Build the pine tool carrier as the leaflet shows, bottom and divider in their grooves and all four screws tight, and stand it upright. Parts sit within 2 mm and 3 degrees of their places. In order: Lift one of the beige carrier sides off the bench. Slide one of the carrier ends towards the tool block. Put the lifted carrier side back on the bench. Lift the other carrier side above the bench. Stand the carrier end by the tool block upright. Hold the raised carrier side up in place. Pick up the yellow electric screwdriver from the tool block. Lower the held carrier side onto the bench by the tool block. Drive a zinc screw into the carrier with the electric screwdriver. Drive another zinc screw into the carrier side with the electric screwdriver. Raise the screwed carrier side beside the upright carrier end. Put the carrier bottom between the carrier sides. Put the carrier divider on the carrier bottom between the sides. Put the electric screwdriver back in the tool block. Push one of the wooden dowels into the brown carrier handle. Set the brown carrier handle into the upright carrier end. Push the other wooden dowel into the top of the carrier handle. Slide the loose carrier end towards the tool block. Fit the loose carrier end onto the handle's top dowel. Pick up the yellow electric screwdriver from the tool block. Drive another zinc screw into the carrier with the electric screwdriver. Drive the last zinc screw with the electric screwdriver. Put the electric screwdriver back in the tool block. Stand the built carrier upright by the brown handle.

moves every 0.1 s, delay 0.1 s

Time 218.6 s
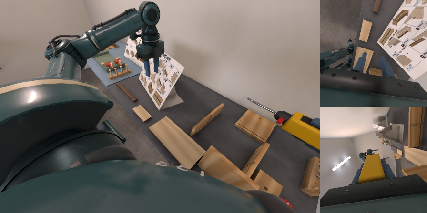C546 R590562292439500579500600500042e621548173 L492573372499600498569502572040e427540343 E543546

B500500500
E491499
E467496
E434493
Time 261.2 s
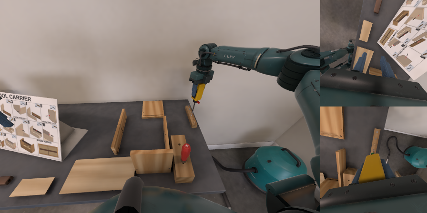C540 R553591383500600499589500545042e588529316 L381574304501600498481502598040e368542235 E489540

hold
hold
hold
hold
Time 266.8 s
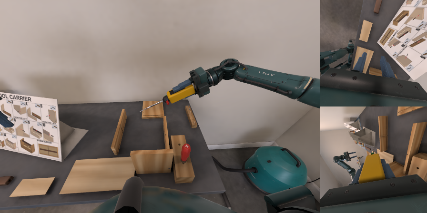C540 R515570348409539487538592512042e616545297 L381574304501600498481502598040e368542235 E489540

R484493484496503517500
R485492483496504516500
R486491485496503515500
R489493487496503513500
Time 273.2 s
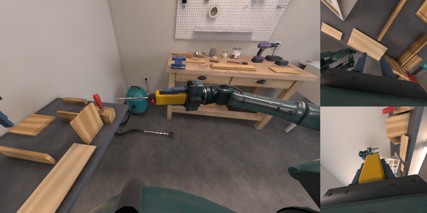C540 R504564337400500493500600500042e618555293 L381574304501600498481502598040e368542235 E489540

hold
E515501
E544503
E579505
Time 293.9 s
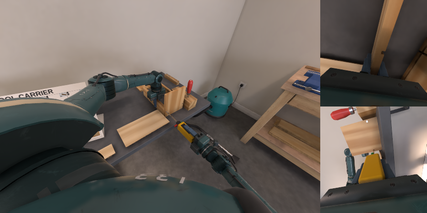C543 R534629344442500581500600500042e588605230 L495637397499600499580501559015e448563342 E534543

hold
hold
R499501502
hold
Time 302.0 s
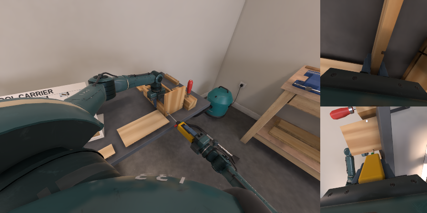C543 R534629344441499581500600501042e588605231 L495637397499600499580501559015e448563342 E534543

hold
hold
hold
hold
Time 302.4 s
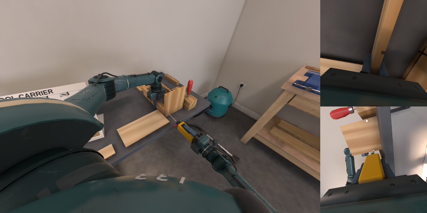C543 R534629344441499581500600501042e588605231 L495637397499600499580501559015e448563342 E534543

hold
hold
hold
R498501505
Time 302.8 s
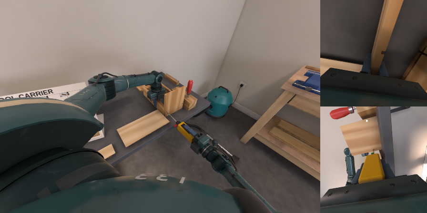C543 R534629344441499581500600501042e588605231 L495637397499600499580501559015e448563342 E534543

hold
R500501502500500500500
hold
hold
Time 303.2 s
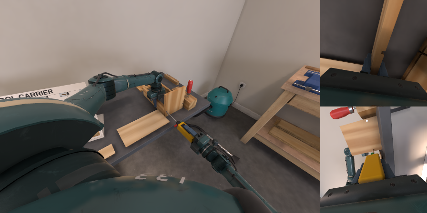C543 R534629344441499580500600501042e588605231 L495637397499600499580501559015e448563342 E534543

hold
hold
R499501503
R498501504
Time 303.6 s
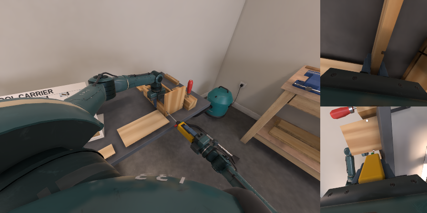C543 R534629344441499580500600502042e588605231 L495637397499600499580501559015e448563342 E534543

R498501505
hold
R497500506
hold
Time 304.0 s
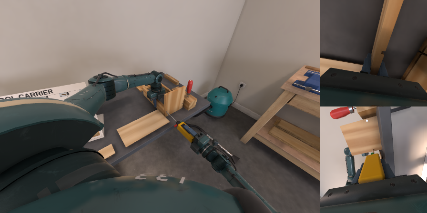C543 R534629344440499580500600502042e588605231 L495637397499600499580501560015e448563342 E534543

R495500506499501500500
hold
L500514498
R496500507
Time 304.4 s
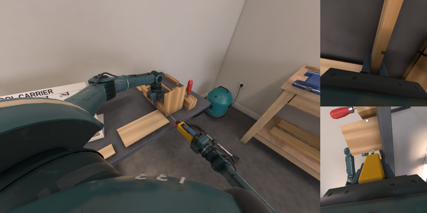C543 R533629344441499581500600502042e587605231 L495637397499600499580501560015e448563342 E534543

hold
R496500507
R494499506
R493499506 L500515498
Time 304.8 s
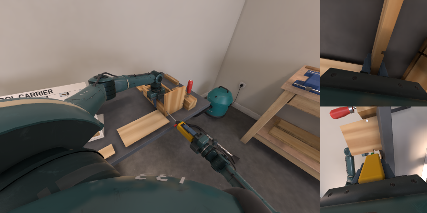C543 R533629345441499581500600502042e587605231 L495637397499600499580501560015e448563342 E534543

R493499506
R492499505499500500500
R495500507
R498501510
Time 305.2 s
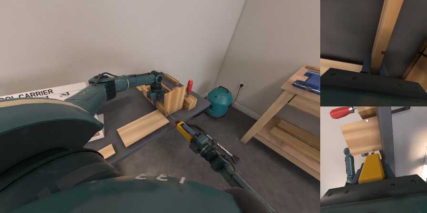C543 R533629345442499581501600501042e587605231 L495637398499600499580501560015e448563342 E534543

R499502511
hold
R494499507
R492497506
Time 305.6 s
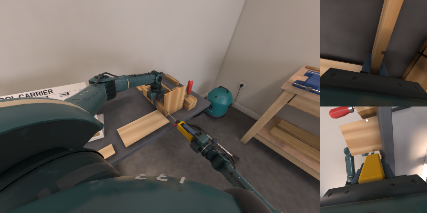C543 R533629345440499580501600502042e587605232 L495637398499600499580501560015e448563342 E534543

R492497506
R492498507
R494500508
R496503510 L501515496
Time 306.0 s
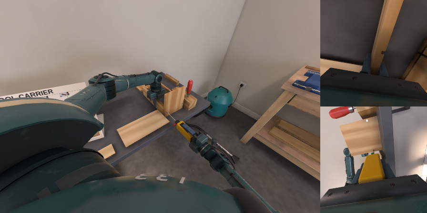C543 R532629345441500581501600501042e587605232 L495637398499600499580501560015e448563342 E534543

R497504510
hold
R494499508
R492497507
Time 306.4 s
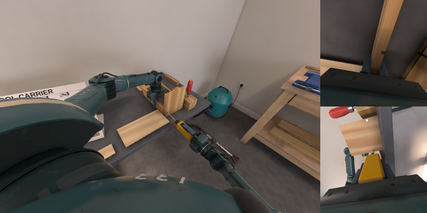C543 R532629346441498580500600502042e586605233 L495637398499600499580501560015e448563342 E534543

R492496507
R492497508
R493500508
R494504509499500501500
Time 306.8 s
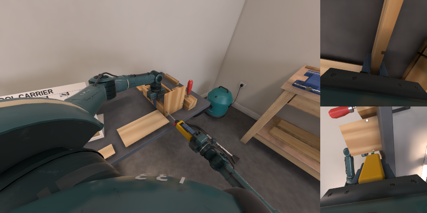C543 R532629346441500581501600501042e586605232 L495637398499600499580501560015e448563342 E534543

R494505510
R494505510
R493501508
R491497507
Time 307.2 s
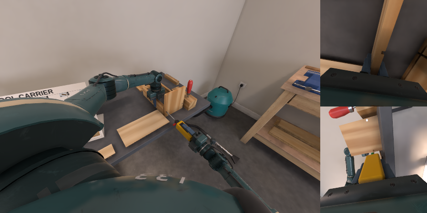C543 R532629346441498581500600503042e585606233 L495637398499600499580501560015e448563342 E534543

R490496507
R491497507
R493500509
R496504511
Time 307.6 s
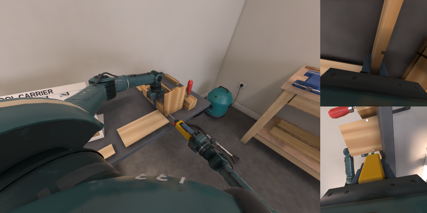C543 R531629346442500581501600501042e586605233 L495637398499600499580501560015e448563342 E534543

R496504511
R495504511
R493501510
R491497508
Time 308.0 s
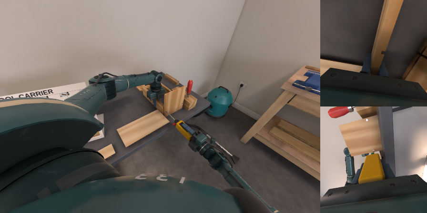C543 R532629347440498580500600503042e585605234 L494637398499600499580501560015e448563342 E534543

R491494507496501499500 L502516495
hold
R493500509
R495505511
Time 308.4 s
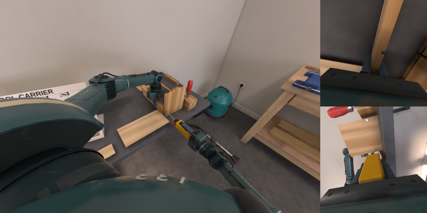C543 R531629347441500581502600501042e586605234 L494637398499600499580501560015e448563342 E534543

R495505511
R494504510
R492501509
R491497508
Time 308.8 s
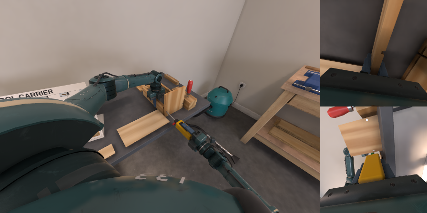C543 R531629348441498580501600503042e585605234 L494637398499600499580501560015e448563342 E534543

R491496508
R491497508
R493501509
R495504511498500501500
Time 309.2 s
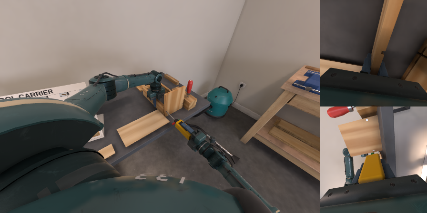C543 R531629348441500581502600501042e586605234 L494637398499600499580501560015e448563342 E534543

R495505511
R495504511
R494502509
R491498508
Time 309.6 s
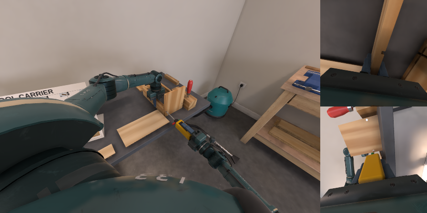C543 R531629348440499580501600502042e585605235 L494637398499600499580501560015e448563342 E534543

R491497507
R491498508
R493502509
R495505510
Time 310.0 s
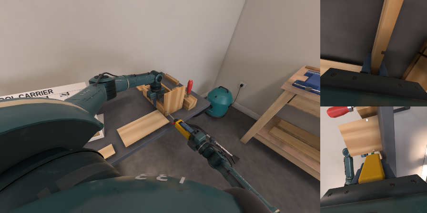C543 R531629348441500581502600501042e585605234 L494637398499600499580501560015e448563342 E534543

R495506511
R494505510497501500500
R493502509
R492498508
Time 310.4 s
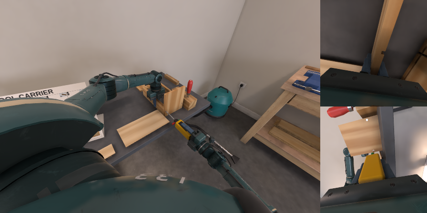C543 R531629348441498581501600503042e584605235 L494637398499600499580501560015e448563342 E534543

R492497508
hold
R492503509
R493506509
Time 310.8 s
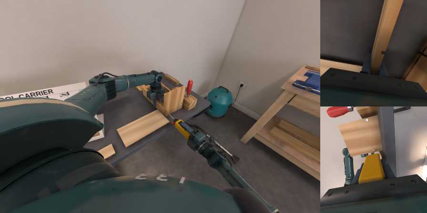C543 R530629348441500581502600502042e585605234 L494637398499600499580501560015e448563342 E534543

R493506509
R493506509
R492503508
R492499508
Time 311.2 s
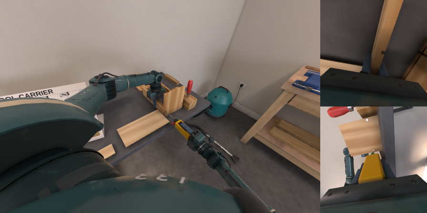C543 R530629348442498581501600503042e583606234 L494637398499600499580501560015e448563342 E534543

R492498508
hold
R492500508
hold
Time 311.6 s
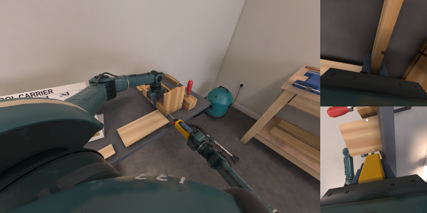C543 R530629348442500581502600502042e584605234 L494637398499600499580501560015e448563342 E534543

R491500509
hold
R492499508
hold
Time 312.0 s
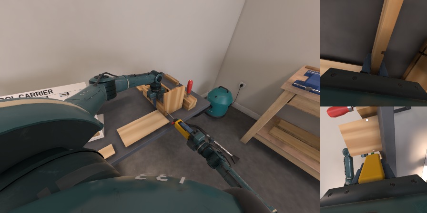C543 R530629348442500582502600501042e584605234 L494637398499600499580501560015e448563342 E534543

R492500509
R492500509
R491499508
hold
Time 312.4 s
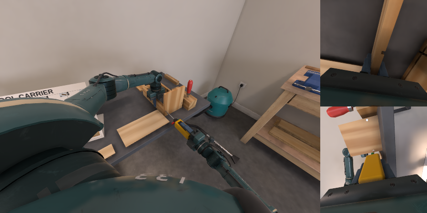C543 R530629348442500582502600501042e584605234 L494637398499600499580501560015e448563342 E534543

hold
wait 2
R491499508
hold
hold
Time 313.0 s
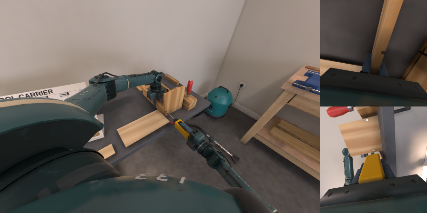C543 R530628348442501582503600501042e584605234 L494637398499600499580501560015e448563342 E534543

hold
R491499508
hold
R492499509498498502500
hold
R491499508
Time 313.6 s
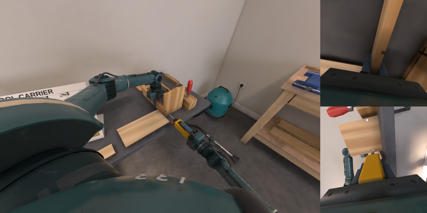C543 R530628348442501581503600501042e585605235 L494637398499600499580501560015e448563342 E534543

hold
R490498507
hold
R490498508
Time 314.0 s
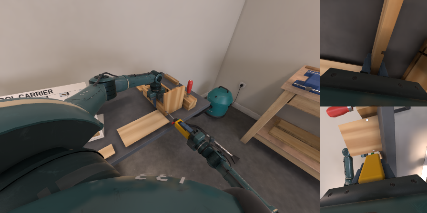C543 R530628348442501582503600501042e585605234 L494637398499600499580501560015e448563342 E534543

hold
R491498508
R500501502500500500500
hold
hold
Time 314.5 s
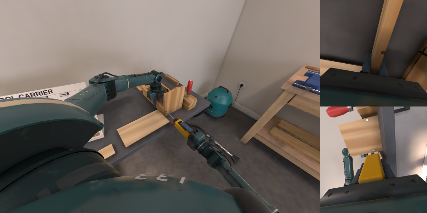C543 R531628348442501582503600501042e585605233 L495637398499600499580501560015e448563342 E534543

hold
hold
R500501501500500500500
hold
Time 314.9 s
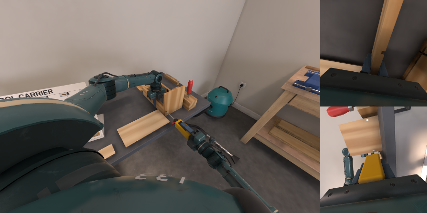C543 R530628348442501581503600501042e585605233 L495637398499600499580501560015e448563342 E534543

hold
R501501501 L502515494
hold
hold
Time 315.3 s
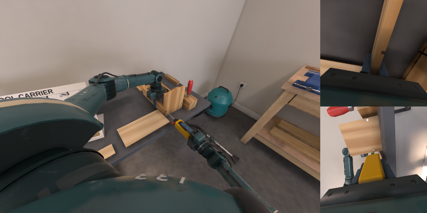C543 R531628348442500581503600502042e585605233 L495637398499600499580501560015e448563342 E534543

hold
hold
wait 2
R502501500
R503500498
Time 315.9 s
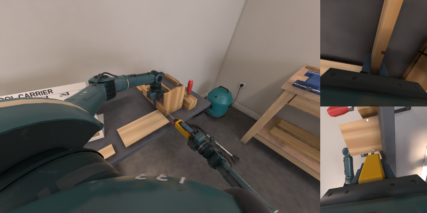C543 R531629347442500581503600502042e585605233 L495637398499600499580501560015e448563342 E534543

R505500494
R507499490 L502514494
R510499487 L502513495
R512498485 L502510495
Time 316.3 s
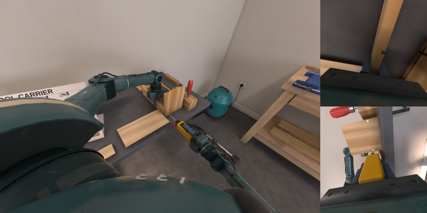C543 R534628343442501582504600501042e589605229 L495637398499600499580501560015e448563342 E534543

R513498483 L501506495
R514497481 L499500496
R514495479 L495493498501501501500
R515492477500499500500 L490485500503500503500
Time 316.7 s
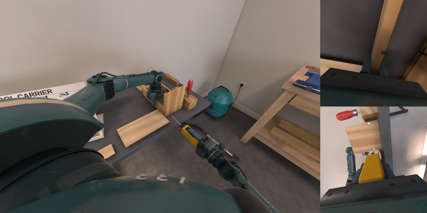C543 R540627334442501582504600501042e595604220 L494636396498600500580502559015e446562341 E534543

R518490477500498501500 L486480502506500503500
R520486477500497501500 L483479503508500504500
R520481478500497500500 L478481504510500505500
R520479478501497500500 L475482505511500506500
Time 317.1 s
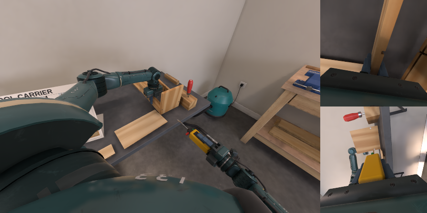C543 R548621325439502580503600500042e605598211 L486629397490599511580502560015e438558340 E534543

R523479478501496501500 L473484505512500507500
R523477476500496501500 L473484504512500507500
R523476476500496500500 L473485503512500507500
R522475476500496500500 L474485502512500507500
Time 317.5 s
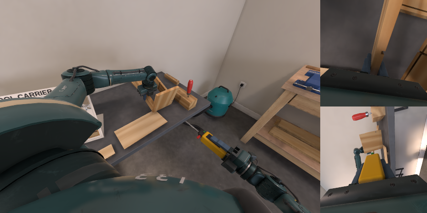C543 R558612315435501576503600501042e614588202 L474622400478594528580501560015e428554338 E534543

R522476477500496501500 L474487502511500507500
R522477477500496501500 L474488502511500507500
R522478477501496501500 L474488501512500507500
R522477476501496501500 L475489500512500507500
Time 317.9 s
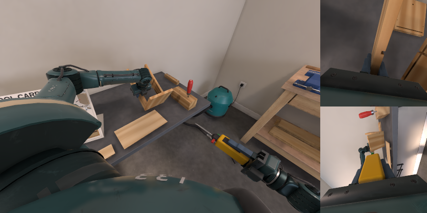C543 R567602305431501572502600500042e620578193 L463617401467584543580500560015e420552334 E534543

R522474476500496500500 L475489500512500507500
R522474477500496500500e509471482 L476490500511500507500
R523476477500496501500 L476491499511500507500e485494491
R523476477500496501500 L477491498512500507500
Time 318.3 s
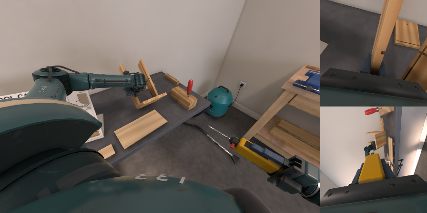C543 R577591295427501568501600500042e624566184 L452613401458571557580500559015e414551331 E534543

R523475476500496500500 L479492498512500507500
R522476476500496500500 L480495497511500507500
R523477477500496501500 L480495497512500507500
R523478478500496501500 L481495496512500507500
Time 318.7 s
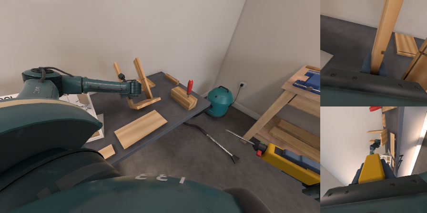C543 R586581284423501564501600500042e624557176 L443610400451554568581499559015e410551328 E534543

R523477478500496501500 L483496496512500507500
R523476478500496501500 L484497496511500507500
R522476479500496500500 L486498495511500507500
R519479479501497500500 L488499494512500507500
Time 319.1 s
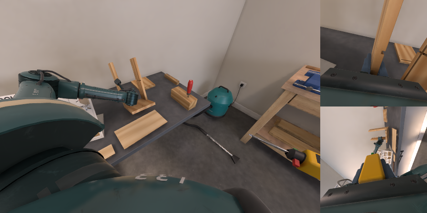C543 R596571275419501559501600499042e622550170 L436609398445536576581499559015e408552326 E534543

R517484483501497501500 L491502494512500507500
R513488485 L491504493511500507500
R509491490500499500500 L492503493511500507500
R506494494500499500500 L492502493511500507500
